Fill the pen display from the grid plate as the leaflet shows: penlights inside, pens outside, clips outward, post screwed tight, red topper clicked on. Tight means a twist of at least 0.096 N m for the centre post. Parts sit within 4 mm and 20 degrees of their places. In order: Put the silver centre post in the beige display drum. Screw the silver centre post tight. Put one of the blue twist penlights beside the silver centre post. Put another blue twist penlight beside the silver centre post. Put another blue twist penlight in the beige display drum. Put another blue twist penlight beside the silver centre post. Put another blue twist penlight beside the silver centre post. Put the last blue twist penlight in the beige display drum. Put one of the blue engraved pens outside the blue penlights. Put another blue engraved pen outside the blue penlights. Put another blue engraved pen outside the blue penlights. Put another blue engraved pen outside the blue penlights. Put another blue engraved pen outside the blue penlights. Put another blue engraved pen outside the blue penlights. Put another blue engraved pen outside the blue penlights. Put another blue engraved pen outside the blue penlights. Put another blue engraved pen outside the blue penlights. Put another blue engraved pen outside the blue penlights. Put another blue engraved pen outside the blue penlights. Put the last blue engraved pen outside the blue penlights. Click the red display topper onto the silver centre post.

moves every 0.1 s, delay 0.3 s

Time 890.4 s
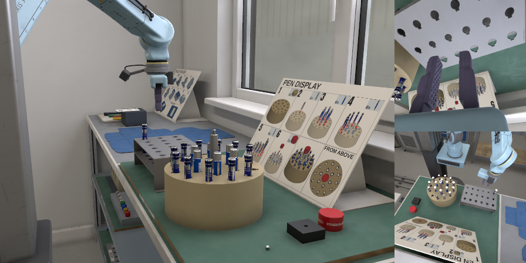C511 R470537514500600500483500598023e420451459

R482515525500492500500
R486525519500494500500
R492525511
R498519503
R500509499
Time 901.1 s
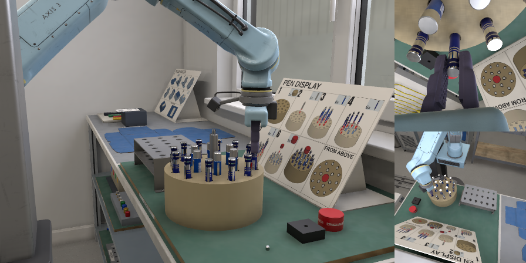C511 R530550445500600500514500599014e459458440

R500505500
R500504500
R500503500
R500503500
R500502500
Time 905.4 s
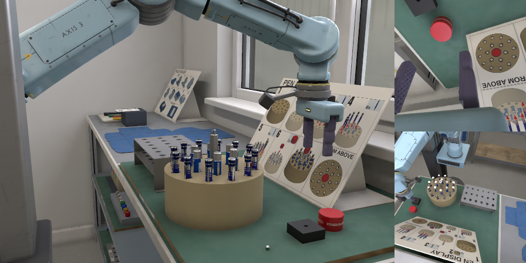C511 R557547433499600500473500596058e479473427

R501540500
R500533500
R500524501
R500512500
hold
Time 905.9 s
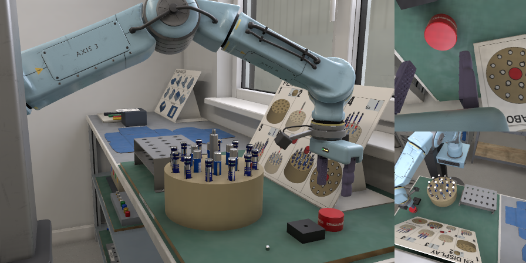C511 R563567430500600500464500593058e487486426

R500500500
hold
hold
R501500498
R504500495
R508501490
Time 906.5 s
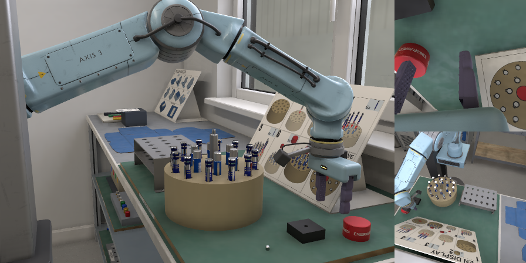C511 R563573431500600500464500593058e488489426

R512500486
R514500484
R514501484
R511501487
R507501490
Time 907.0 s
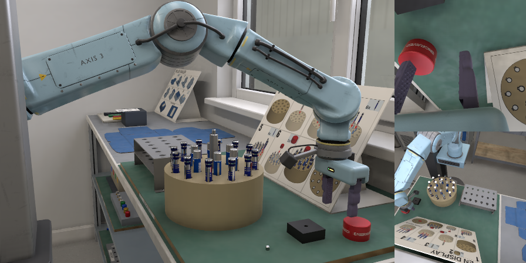C511 R566573427500600500464500593058e490491423

R504500495
R502500498
hold
hold
R500502499
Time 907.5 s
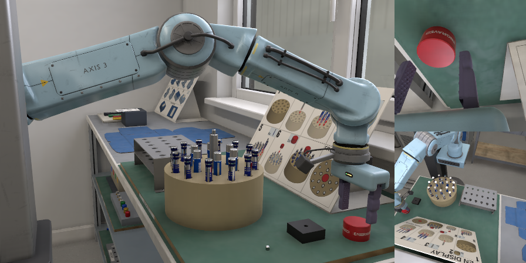C511 R571574421500600500464500593058e494497418

R501505499
R501509499
R501512499
R501514499
R501513499
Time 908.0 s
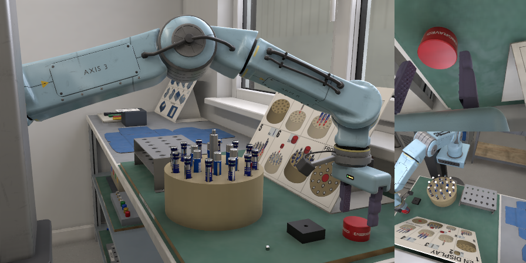C511 R572575420500600500464500593058e494497418

R500509499
R501505498
R501502498
R500501499
hold
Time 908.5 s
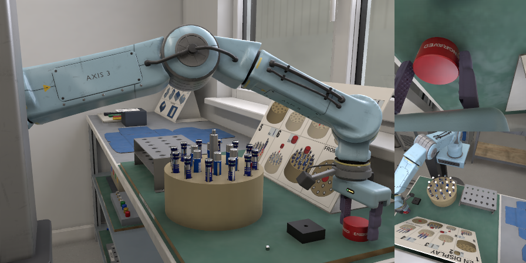C511 R572581419500600500464500593058e495501418

hold
R500500501500500500460
R500500500500500500460
R500500500500500500460
R500500500500500500460
R500500500500500500490
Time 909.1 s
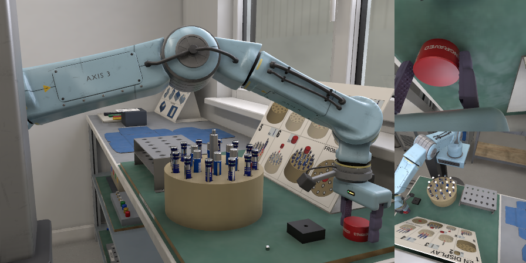C511 R572582419500600500464500593058e495502418

R500500500500500500490
R500500500500500500490
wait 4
R500493500
R500484500
R500473500
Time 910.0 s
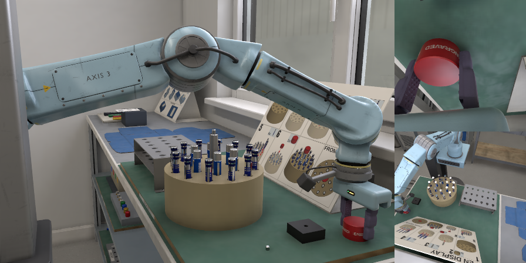C511 R572582419500600500464500593047e495502418

R500465500
R500460500
R500459500
R499461500
R498460500
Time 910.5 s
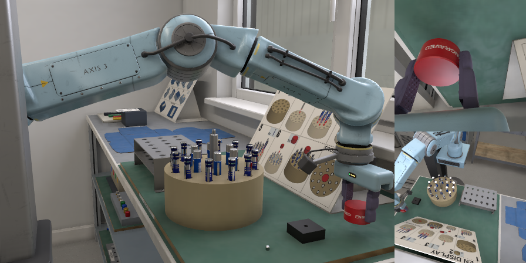C511 R572571419500600500464500593047e494496417

R495462502
R493461504
R488464506
R484466507
R478471510
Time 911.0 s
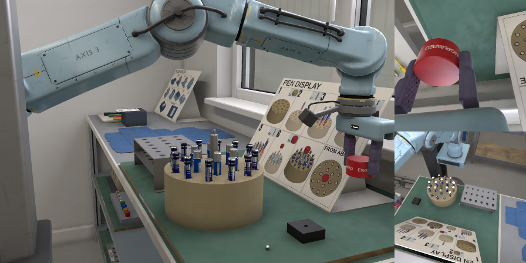C511 R571549419500600500464500593047e490486417

R473476513
R469482515
R466486516
R465491517
R465495517
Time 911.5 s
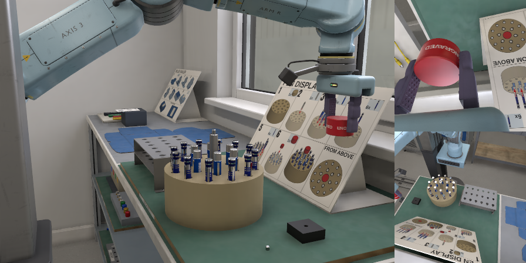C511 R561532424500600500464500593047e480470420

R466498518
R465499518
R464500518
R465500517
R465500518
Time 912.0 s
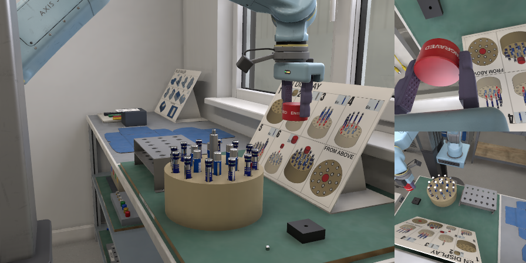C511 R542528434500600500464500593047e464455426

R464499518
R464499518
R464500518
R465504517
R469508515
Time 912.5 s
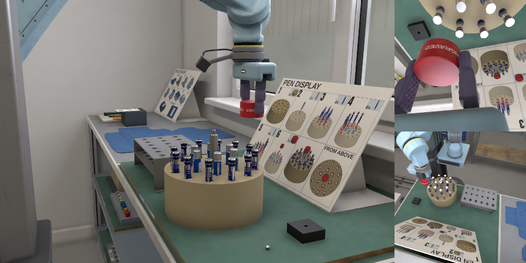C511 R523528443500600500464500593047e449445428

R481513509
R493515503
R499509500
R500502500
hold
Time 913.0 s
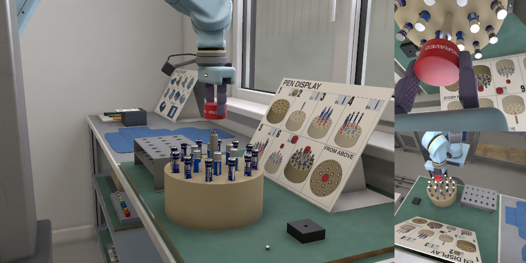C511 R506531451500600500464500593047e438440430

hold
R500501500
R500502500
R500504501
R500505501
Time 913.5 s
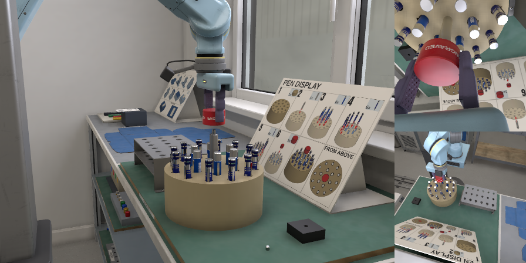C511 R506533452500600500464500593047e439441430

R500505500
R500504500
R500503500
R500502500
R500502500
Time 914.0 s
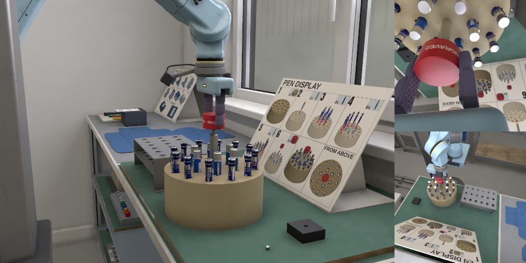C511 R506535452500600500464500593047e439441431

R500502500
R500502500
R500502500
R500502500
hold
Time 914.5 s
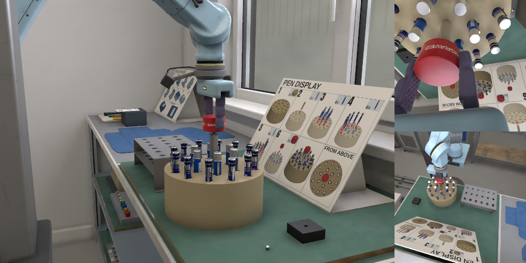C511 R506537452500600500464500593047e440442432

R500502500
hold
R500502500
hold
R500502500
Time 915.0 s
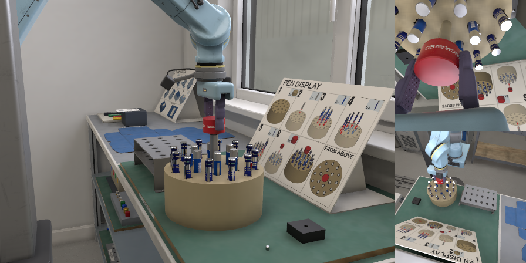C511 R506538452500600500464500593047e440442432

hold
R500502500
R500502500
hold
R500500500
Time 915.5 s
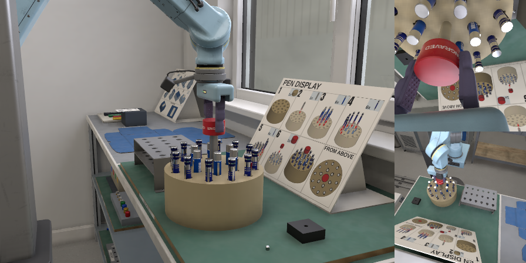C511 R506539452500600500464500593047e441442432

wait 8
R500501501
hold
R500502501
hold
R500503501
hold
R500504501
hold
R500505501
hold
R500506501
hold
R500500500
hold
hold
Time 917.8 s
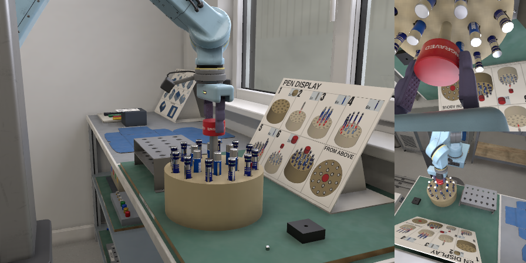C511 R506539452500600500464500593047e441442432

hold
hold
hold
R500500501
hold
hold
R499499501
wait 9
R500500500
hold
hold
hold
R500500500500500500525
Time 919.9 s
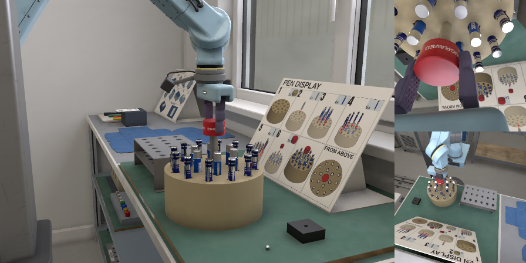C511 R506539452500600500464500593047e441442432

hold
hold
R500500500
hold
hold
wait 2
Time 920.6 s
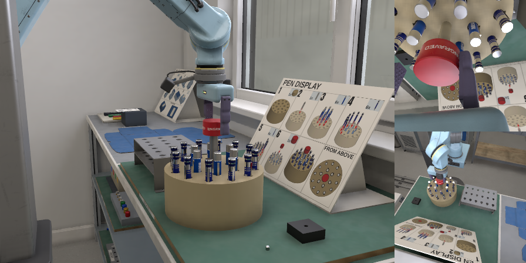C511 R506539452500600500464500593072e441442432

R499498501
R498497503
R499494503
R500490502
R499481501
R498473500
R496468498
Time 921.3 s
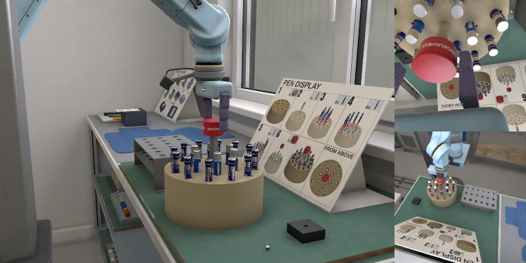C511 R505537453500600500464500593072e440442432

R492469496
R486473494
R482476492
R479477491
R479479491
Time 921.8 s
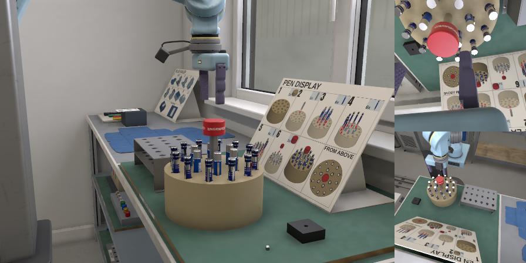C511 R503522452500600500464500593072e434437427

R484484493
R489489496
R495494498
hold
hold
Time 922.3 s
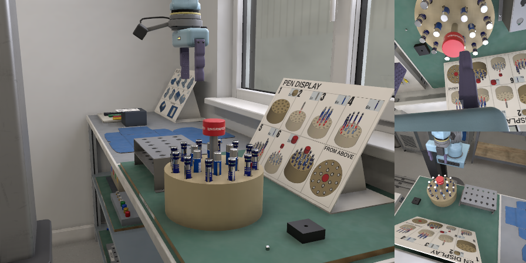C511 R493511447500600500464500593072e423431418

hold
hold
hold
hold
hold
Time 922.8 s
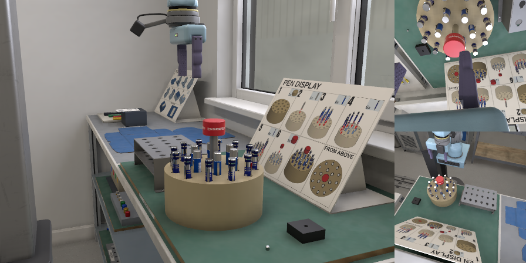C511 R492510447500600500464500593072e422431417

hold
hold
hold
hold
hold
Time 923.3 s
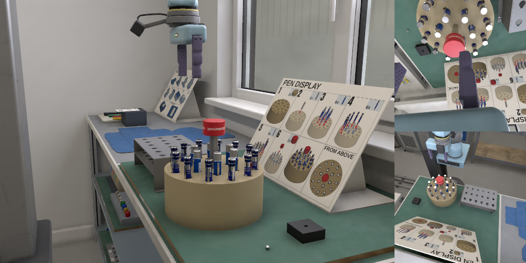C511 R492510447500600500464500593072e422431417

done
